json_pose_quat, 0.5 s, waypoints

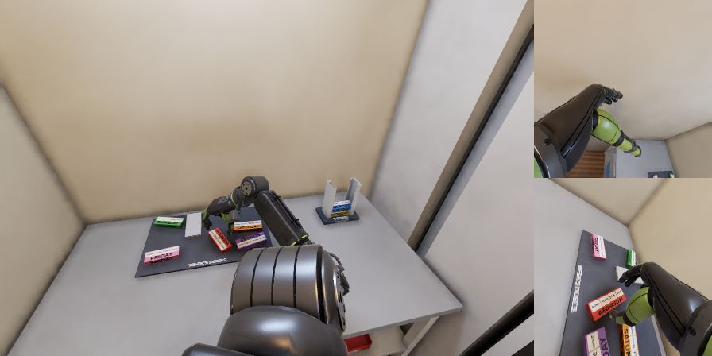R 299 -597 885, 12 -1 -99, 99 -8 12, 58, tips 15 10 125, 24 84 126, 6 83 125, -10 40 66, -21 39 59. L 433 44 1546, 43 -68 -59, -80 -59 10, 96, tips 15 12 123, 21 -106 124, 4 -106 125, -13 -107 122, -28 -104 102. Base. Head -79 33. Camera 37 -90 1448, 16 -82 -55, -98 -19 0
{"right": {"position": [0.299, -0.597, 0.885], "rotation": [0.045, 0.734, 0.676, 0.040], "gripper": 0.058, "thumb": [0.015, 0.010, 0.125], "index": [0.024, 0.084, 0.126], "middle": [0.006, 0.083, 0.125], "ring": [-0.010, 0.040, 0.066], "little": [-0.021, 0.039, 0.059]}, "left": {"position": [0.433, 0.044, 1.546], "rotation": [0.242, 0.805, -0.383, 0.383], "gripper": 0.096, "thumb": [0.015, 0.012, 0.123], "index": [0.021, -0.106, 0.124], "middle": [0.004, -0.106, 0.125], "ring": [-0.013, -0.107, 0.122], "little": [-0.028, -0.104, 0.102]}, "base": [0.000, 0.000, 0.000], "head": [-1.379, 0.583]}

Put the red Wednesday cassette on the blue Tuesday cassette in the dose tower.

{"right": {"position": [0.293, -0.591, 0.880], "rotation": [0.031, 0.511, 0.858, 0.051], "ring": [-0.010, 0.040, 0.065]}, "head": [-1.378, 0.583]}
